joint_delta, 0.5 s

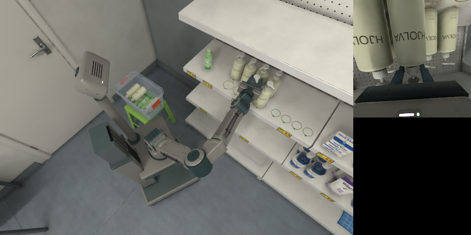R joints 73 53 92 106 -23 -2 -30, 692 -13 1057, 86 50 -11, -50 86 1, 41. Torso joints 329. Base. Camera 83 -446 1890, 13 45 -88, 90 -43 -9

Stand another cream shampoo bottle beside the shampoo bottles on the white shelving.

R614519574571496526498500 B500500500
